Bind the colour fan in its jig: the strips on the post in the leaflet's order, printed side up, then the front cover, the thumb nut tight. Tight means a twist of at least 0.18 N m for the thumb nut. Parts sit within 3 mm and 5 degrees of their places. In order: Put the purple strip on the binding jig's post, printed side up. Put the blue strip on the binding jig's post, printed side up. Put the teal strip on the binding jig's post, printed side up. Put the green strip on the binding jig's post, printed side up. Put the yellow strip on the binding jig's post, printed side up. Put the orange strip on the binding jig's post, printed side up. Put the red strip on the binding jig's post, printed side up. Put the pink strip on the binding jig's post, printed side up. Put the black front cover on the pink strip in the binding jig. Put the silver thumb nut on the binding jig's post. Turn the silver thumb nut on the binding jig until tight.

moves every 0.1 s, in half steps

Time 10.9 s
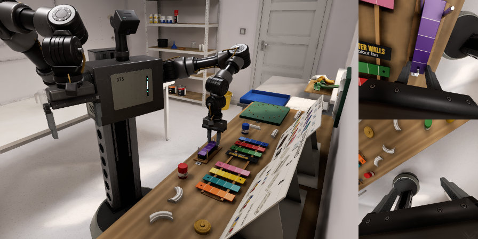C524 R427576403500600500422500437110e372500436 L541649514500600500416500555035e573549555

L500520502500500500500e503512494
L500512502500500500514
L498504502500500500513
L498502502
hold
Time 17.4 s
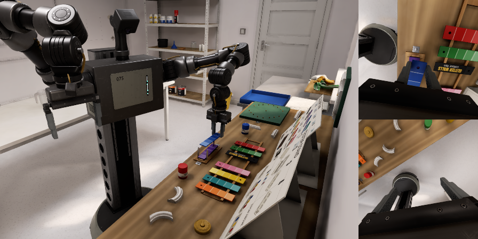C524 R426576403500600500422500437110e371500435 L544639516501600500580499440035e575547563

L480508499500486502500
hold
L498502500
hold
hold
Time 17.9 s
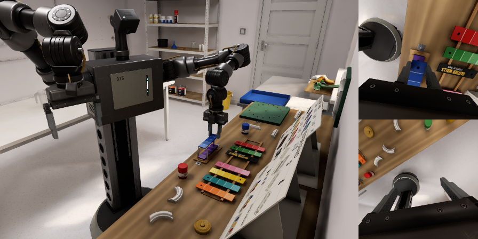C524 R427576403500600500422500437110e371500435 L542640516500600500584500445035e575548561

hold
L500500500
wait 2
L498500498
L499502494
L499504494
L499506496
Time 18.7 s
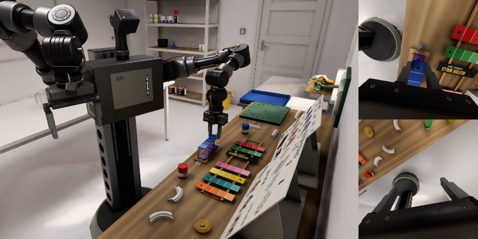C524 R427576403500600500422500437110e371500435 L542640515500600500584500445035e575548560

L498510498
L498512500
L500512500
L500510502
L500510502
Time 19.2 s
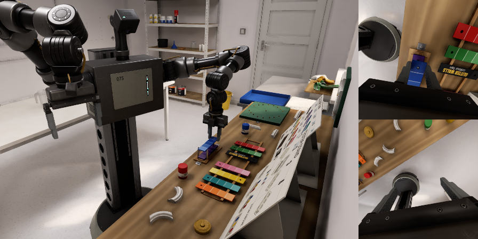C524 R427576403500600500422500437110e371500435 L541643514500600500584500445035e575550559

L500510500
L500510498
L500510498
L500512500
L502512500
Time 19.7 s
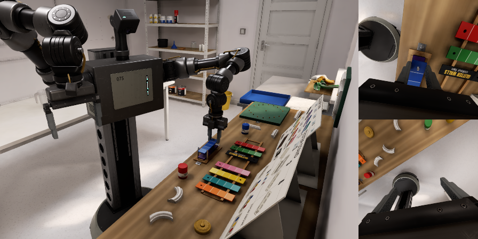C524 R427576403500600500422500437110e371500435 L541646514500600500584500445035e575553558

L502510500
L500510500
L500510500
L500510500
L500512500
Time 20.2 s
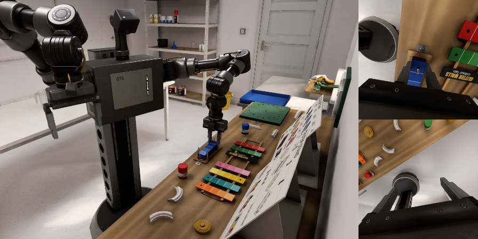C524 R427576403500600500422500437110e371500435 L542649514500600500584500445035e576555558

L500512500
L500512500
L500510500
L500508500500500500514
L500504500500500500513
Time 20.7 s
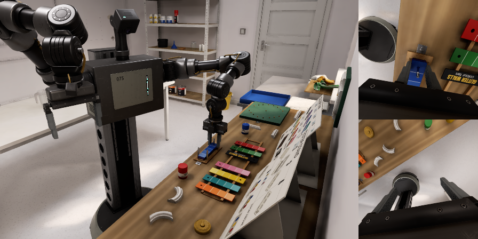C524 R427576403500600500422500437110e371500435 L542652514500600500584500445035e576557557

hold
hold
hold
hold
L500480498
L498460498e495466505
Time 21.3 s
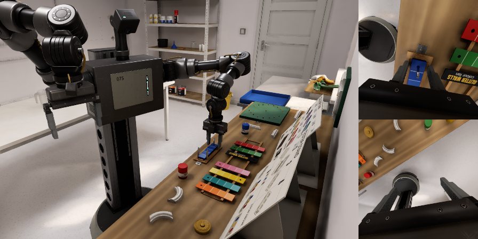C524 R427576403500600500422500437110e371500435 L542651514500600500584500445048e576556557

L498444498e493454509
L499438494500506500504e491454509
L494454471500524500500e487466482
L487478441500544500500e480480444
L480496406500570500500e471490411
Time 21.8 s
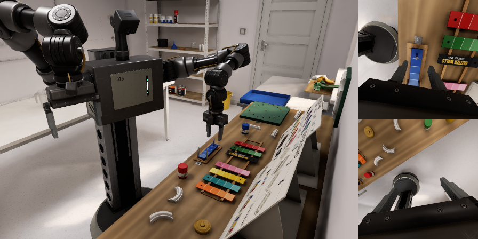C524 R427575403500600500422500437110e372500436 L540639508500600500573500432052e573546554

L474502381500588500500e458494390
L470500368500596500500
L467494361500600500500
L469498362498598500503
L470506364498594500500e417498394
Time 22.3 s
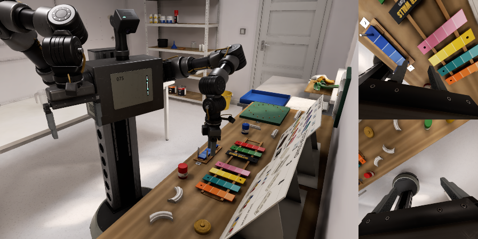C524 R427576403500600500422500437110e372500435 L532638474499600501497501400052e558545524

L474514379498584500500e416502404
L479516400498570498495
L488514435498546500500
L496512463498524500500
L502506484498508500500
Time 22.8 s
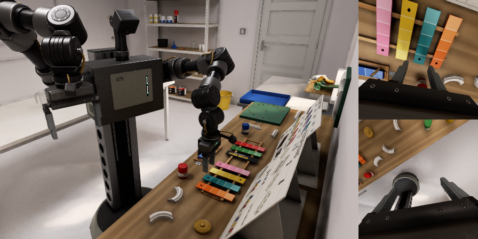C524 R426576402500600500422500437110e372500436 L527642452500600501446501416050e541547507

L503504494498502500500
hold
hold
hold
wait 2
L500510502
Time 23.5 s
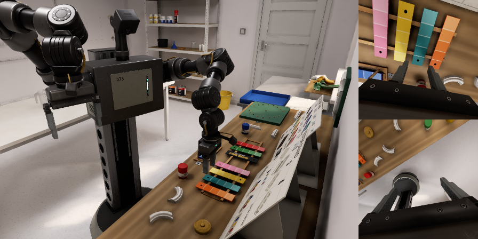C524 R427576403500600500422500437110e372500436 L527642451500600500445500416050e541548506

L500520502
L498530502
L498536502500502500500
L500538502
L500536500
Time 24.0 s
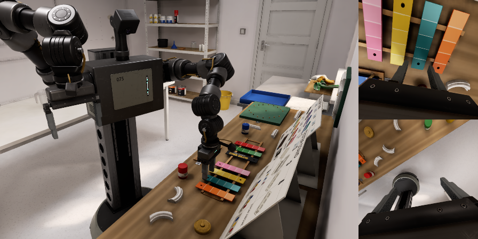C524 R427576403500600500422500437110e372500436 L527650452500600500445500417050e541553505

L500526498
L500516498
hold
hold
L500500502500500500472
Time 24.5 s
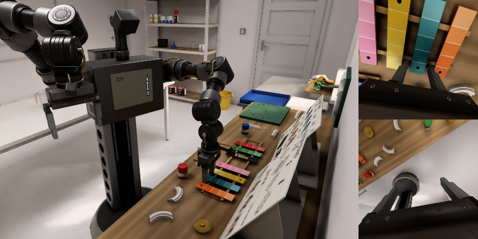C524 R427576403500600500422500437110e372500436 L527654451500600500445500417050e541556504

hold
hold
hold
hold
hold
L502478500
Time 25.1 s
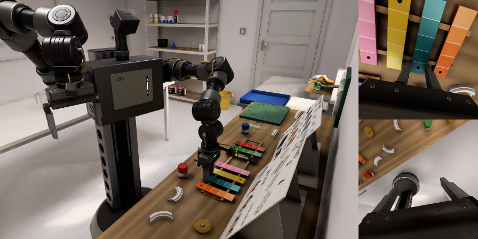C524 R427576403500600500422500437110e372500436 L527654451500600500445500417035e541556505

L502454502
L501434506500504500500
L504432517500512500500
L511444550500534500500
L519468586500560500500e547444566
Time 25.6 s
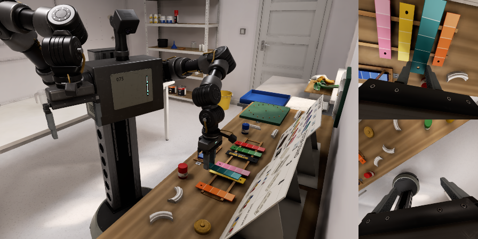C524 R426576402500600500422500437110e372500436 L528640456500600500435500424035e545545511

L529486616500582500500
L532494632502596500500
L529502638502600500500
L524506635502600500500e563496603
L524508633502598500500e561508606
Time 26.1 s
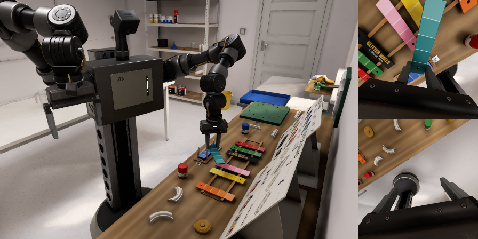C524 R427576403500600500422500437110e372500436 L536638489501600499400501497035e561536535

L525506625502592500500e558520608
L521506600502574500500e545520590
L515508575502554500500
L508506542502530500500
L504502517500512500500
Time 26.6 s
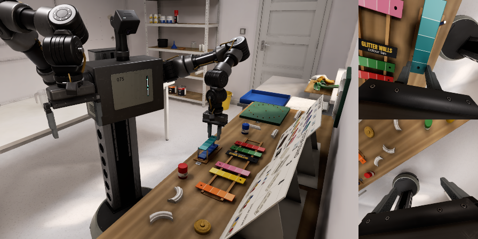C524 R427576403500600500422500437110e372500436 L541640512500600500416500554035e571540556

L501500504
hold
hold
hold
L500500500
hold
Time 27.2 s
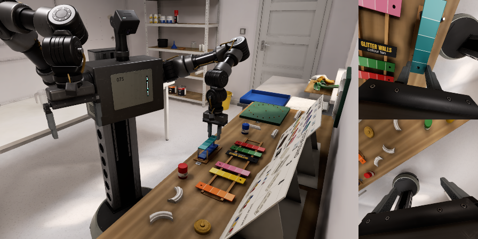C524 R427576403500600500422500437110e372500436 L541640513500600500416500555035e571540556

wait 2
L500500502
L501502506500502500500
L502504510
L503508509
L502510502e506518501
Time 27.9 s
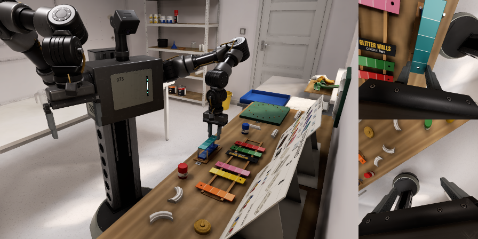C524 R427576403500600500422500437110e372500436 L541641514500600500417500555035e572541558

L500510500e508522499
L500510500e508522499
L500510500e504516499
L498510500
L498508500
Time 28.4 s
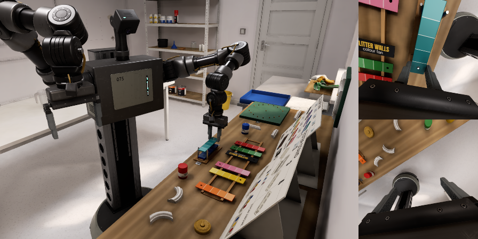C524 R427576403500600500422500437110e372500436 L541644514500600500417500555035e573545557

L500510500
L500512502
L500512502
L500510500
L500510500
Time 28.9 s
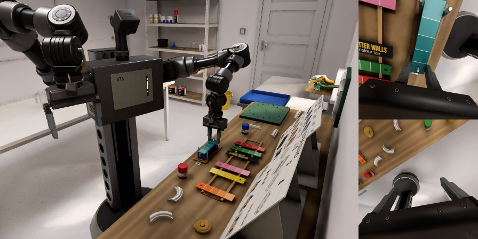C524 R427576403500600500422500437110e372500436 L541647515500600500417500555035e574548557

L500510500
L500510500
L500512498
L500512498
L500510500
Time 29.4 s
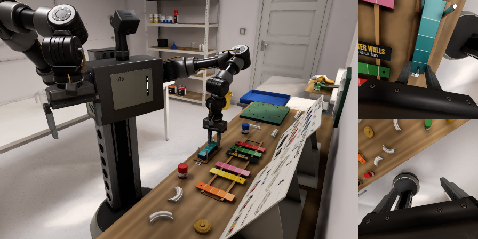C524 R427576403500600500422500437110e372500436 L541650514500600500417500555035e574550556

L498508502500500500514
L498506502500500500513
hold
hold
hold
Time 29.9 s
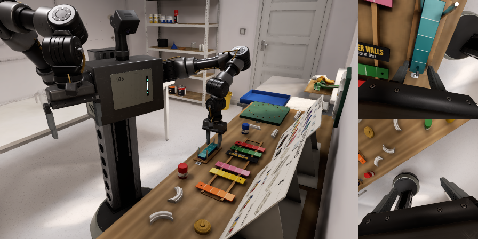C524 R427576403500600500422500437110e372500436 L541651514500600500417500555048e574551555

hold
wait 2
L502482500
L504464501
L502450500500498500500
L502446498500494500504
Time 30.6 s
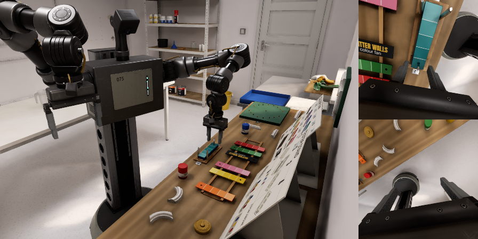C524 R427576403500600500422500437110e372500436 L542645514500600499416500555048e574547558

L515458496502476500500
L529476496502452500500e497480520
L545490499500426500500e502494525
L555494498500406500500e506502527
L559498497500398500500e509508524
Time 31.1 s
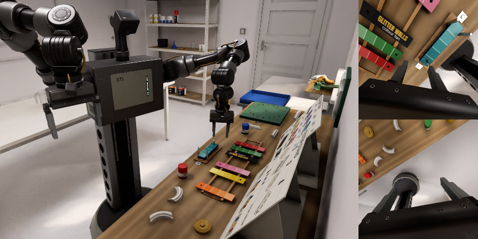C524 R427576403500600500422500437110e372500436 L550638514500600500400500507052e574543564

L557502497500396500500e507512519
L557506495500398498503e506514515
L555510494500402498500e506516511
L547514495500420500500e505518507
L537516496500438500495e506516503
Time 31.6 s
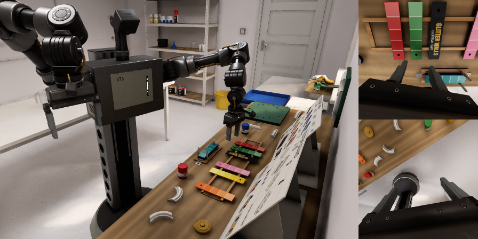C524 R427576403500600500422500437110e372500436 L565640512500600500431500428055e575547567

L520514499500462498500
L509508497500482498500
hold
hold
L500500500
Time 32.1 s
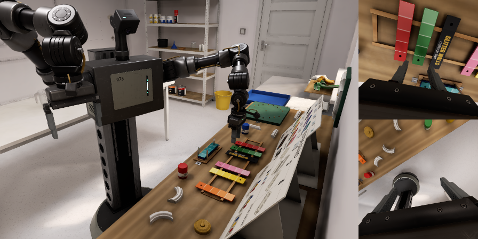C524 R427576403500600500422500437110e372500436 L568642512500600500445500416050e576549567

hold
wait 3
L500508500
L500518500
L500530500
L500536498498502500500
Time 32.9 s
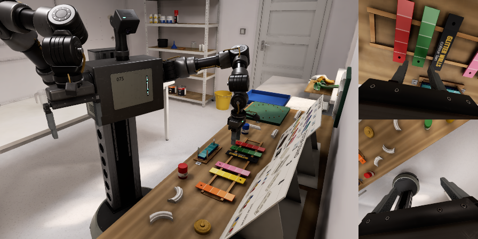C524 R427576403500600500422500437110e372500436 L568645512500600501445500416050e576551566

L500538500
L502534500
L502526500
L502514500
hold
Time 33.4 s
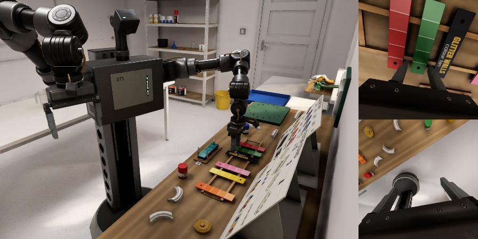C524 R427576403500600500422500437110e372500436 L568654512500600500444500417050e577556565

hold
L498500500500500500472
hold
L500500500
hold
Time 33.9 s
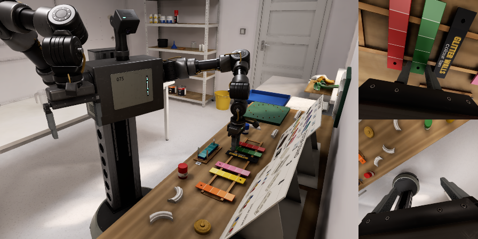C524 R427576403500600500422500437110e372500436 L568654512500600500444500417035e577556565

hold
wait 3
L500476502
L500452502
L496434501500504500500e492456511
L490432500500512500500
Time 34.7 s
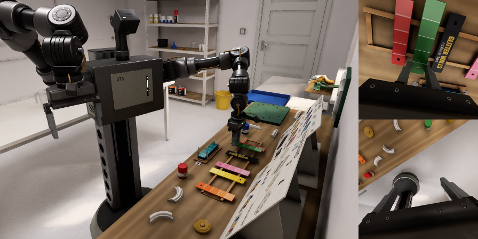C524 R427576403500600500422500437110e372500436 L568648512500600500444500417035e576551567

L476448498500536500500
L460474496502562500500
L448492498502586500500
L441498499500598500500e491484478
L439498501500604500500e491482478
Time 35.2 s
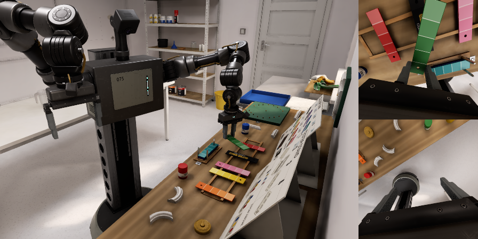C524 R427576403500600500422500437110e372500436 L557639512500600500407500463035e574544564

L437496502500604500500e491484476
L439498505500600502500e491490476
L446504506502590502500e494494475
L459508504500570500500e495500477
L471508502500546500500e496502483
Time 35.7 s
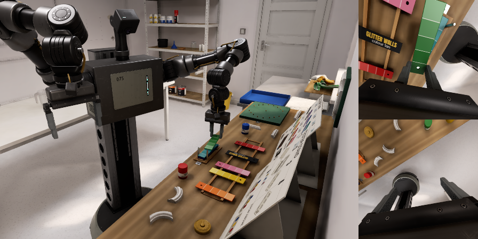C524 R427576403500600500422500437110e372500435 L543639513501600500411501545035e572542558

L486506502500524502500e497502491
L496502501500510502500e500502500
hold
hold
hold
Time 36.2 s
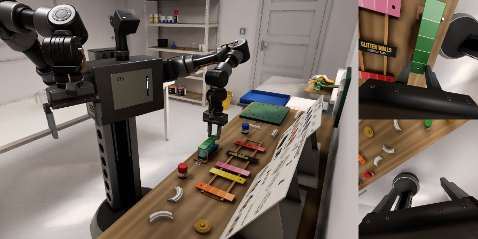C524 R427576403500600500422500437110e372500435 L541640513500600500416500555035e572542557

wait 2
L502500502
L503502507
L504502511500498500500
L503506509
L500508502
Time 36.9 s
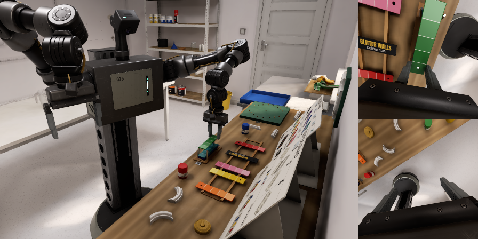C524 R427576403500600500422500437110e372500436 L542640514500600500416500554035e573543559

L500510498
L500510498
L498510500
L498510502
L500510500
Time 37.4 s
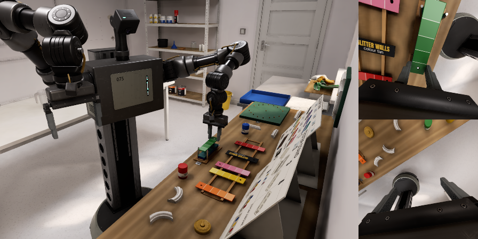C524 R427576403500600500422500437110e372500436 L541643514500600500416500554035e573545557

L500510498
L500510500
L498510502
L498510502
L498510500
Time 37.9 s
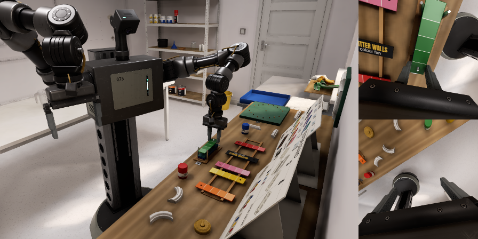C524 R427576403500600500422500437110e372500436 L541646514500600500416500554035e574547557

L500510500
L500510500
L502508500
L502508500
L502510502
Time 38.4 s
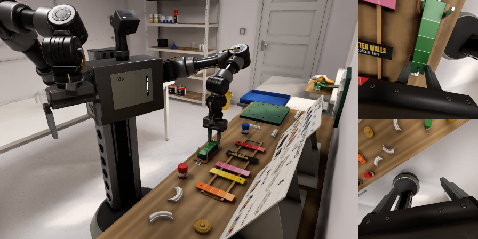C524 R427576403500600500422500437110e372500436 L541648514500600500416500554035e574549556

L502512502500500498514
L502508500500500498513
hold
hold
hold
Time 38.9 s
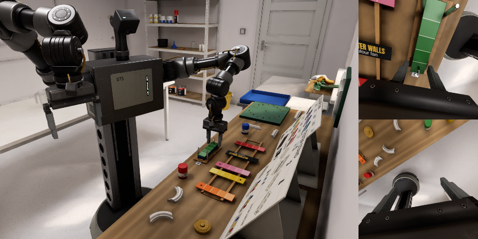C524 R427576403500600500422500437110e372500436 L542650514500600500416500554048e574550556

hold
L498484500
L498466498
L501452496
L505450495500496500504e492460513
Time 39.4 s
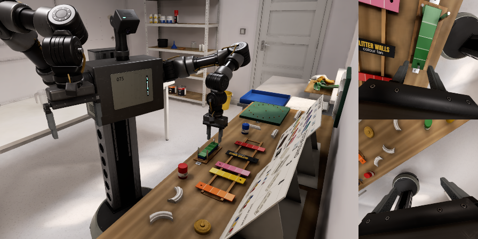C524 R427576403500600500422500437110e372500436 L542643514500600500416501554048e573546557

L510464473500480500500e489470494
L517482444500460500500e487486468
L526496409502438500500e483502439
L532502383500420500500e478510420
L532504371500410500500e469516408
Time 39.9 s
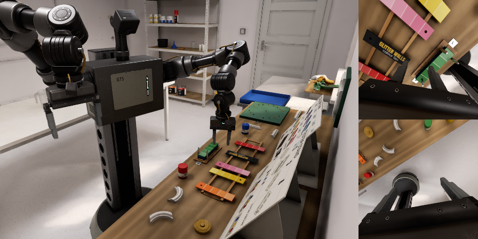C524 R427576403500600500422500437110e372500436 L548639493500600500400500506052e569543546

L532502369498410500500e464520405
L533500363498408500503
L534502359498408498500
L534508368500416498497
L534512382500426498500e419540395
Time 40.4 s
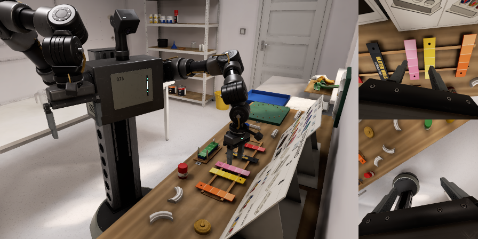C524 R427576403500600500422500437110e371500435 L556640458499600501426500432055e555551519

L528514409498442498500e426536414
L517512440498462498500
L511508469498480498500
L505506491
hold
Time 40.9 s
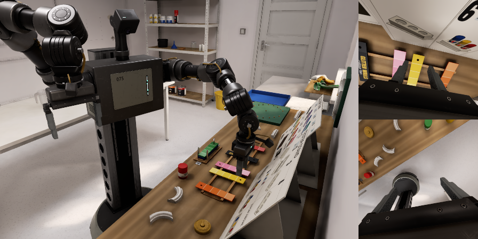C524 R427576403500600500422500437110e372500435 L559643447500600500445500416050e542558505

L502502500
hold
hold
hold
L500508500
L500520500
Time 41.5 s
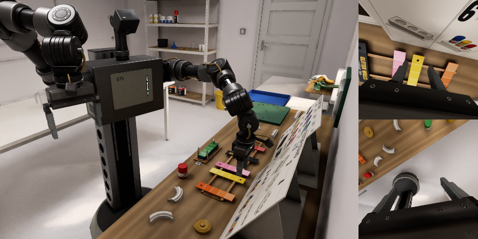C524 R427576403500600500422500437110e371500435 L559643447500600500445500417050e542558505

L500530500
L502536500
L500540500
L498536500
L500524502
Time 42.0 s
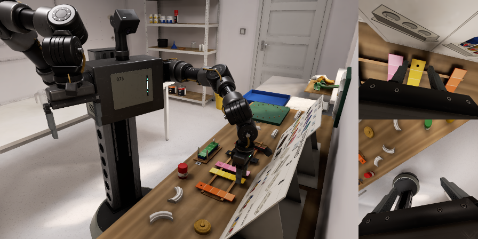C524 R427576403500600500422500437110e372500435 L559653447500600500445500417050e542564504

L502512502
L502506502
hold
L500500500
L498500500500500500472
